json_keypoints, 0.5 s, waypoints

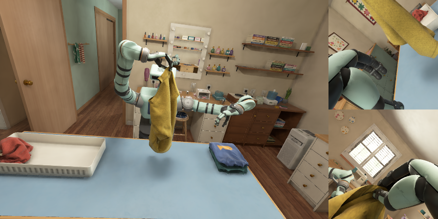R 511 -2 1403, -2 66 -75, -2 75 66, 0, tips 17 40 102, 18 48 106, 6 41 103. L 505 340 1122, 15 -34 -93, -36 86 -37, 52, tips 12 -7 104, 18 -72 105, 3 -72 105. Base. Camera 1236 -79 1514, -91 10 -41, 6 99 11
{"right": {"points": [513.6, -81.7, 1492.3, 511.5, -9.5, 1396.0, 511.1, 5.4, 1409.2], "thumb": [16.7, 39.9, 101.7], "index": [18.4, 48.1, 105.7], "middle": [5.8, 40.9, 102.7]}, "left": {"points": [487.2, 380.9, 1233.2, 491.8, 370.6, 1108.4, 517.6, 309.1, 1135.1], "thumb": [12.4, -7.2, 104.3], "index": [17.7, -71.8, 105.2], "middle": [3.1, -71.7, 105.2]}, "base": [0.0, 0.0, 0.000]}

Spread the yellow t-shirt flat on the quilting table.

{"right": {"points": [514.4, -83.0, 1492.9, 512.6, -10.9, 1396.5, 512.3, 4.1, 1409.8], "thumb": [18.3, 69.0, 81.0], "index": [15.4, 19.1, 89.7], "middle": [4.5, 33.8, 98.2]}, "left": {"points": [487.3, 379.9, 1234.0, 491.6, 369.5, 1109.2, 517.7, 307.8, 1136.1], "thumb": [12.4, -7.0, 104.3], "index": [17.6, -71.3, 105.2], "middle": [3.2, -71.1, 105.2]}, "base": [-0.1, 0.1, 0.000]}
